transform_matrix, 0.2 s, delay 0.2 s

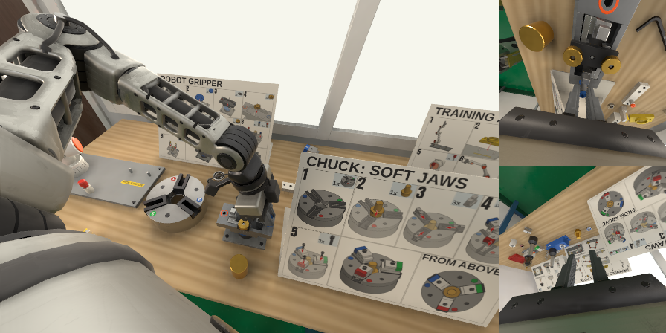R 280 -411 331, 57 0 -82, 0 100 0, 26. L 326 105 101, 8 -33 -94, 97 24 0, 13. Base. Head 29 46. Camera 111 39 499, 61 34 -72, 48 -88 0
right matrix: -0.824 0.003 0.567 0.280 0.004 1.000 0.000 -0.411 -0.567 0.003 -0.824 0.331; gripper: 0.026
left matrix: -0.229 0.970 0.084 0.326 0.910 0.244 -0.335 0.105 -0.345 -0.001 -0.939 0.101; gripper: 0.013
base: 0.000 0.000 0.000
head: 0.501 0.798

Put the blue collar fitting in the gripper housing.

right matrix: -0.824 0.003 0.567 0.280 0.004 1.000 0.000 -0.411 -0.567 0.002 -0.824 0.331
left matrix: -0.228 0.971 0.077 0.327 0.913 0.241 -0.330 0.105 -0.338 -0.005 -0.941 0.098; gripper: 0.000
